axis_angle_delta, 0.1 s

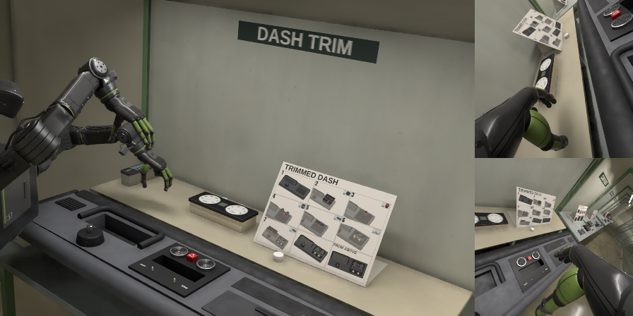R 421 71 384, 0 0 -100, 100 0 0, 96, tips 15 -12 123, 21 106 124, 4 106 125, -13 107 122, -28 104 102. L 394 466 88, 3 9 -100, -100 3 -3, 68, tips 15 -6 125, 23 -90 126, 6 -89 125, -9 -40 66, -22 -39 59. Base. Camera 879 -1397 887, -9 94 -33, 99 13 8

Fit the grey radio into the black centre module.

right position: 0.0 0.0 0.0
left position: -2.5 5.0 0.0; rotation: 0.21 0.01 -0.98 5.1; gripper: 7.2; thumb: 0.0 0.3 0.0; index: 0.0 -0.1 -0.1; middle: 0.0 -0.2 0.0; ring: 0.0 0.0 0.0; little: 0.0 0.0 0.0
base: 0.0 0.0 0.0
